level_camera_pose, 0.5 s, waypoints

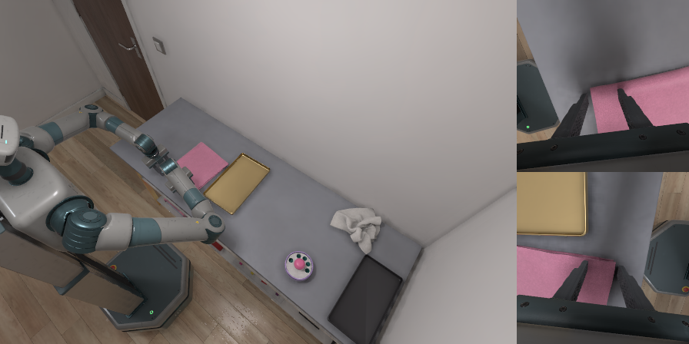R -386 1254 727, 9 99 10, -68 13 -72, 60. L -533 1254 871, 10 99 10, 69 -14 72, 60. Base. Camera 1283, -1 83 56, 100 1 0
R403814432509599510432513428060 L367814468510599510569486572060 B500500500

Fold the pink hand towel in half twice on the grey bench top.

R403816432509599510434513426060 L367817468510599510569486571060
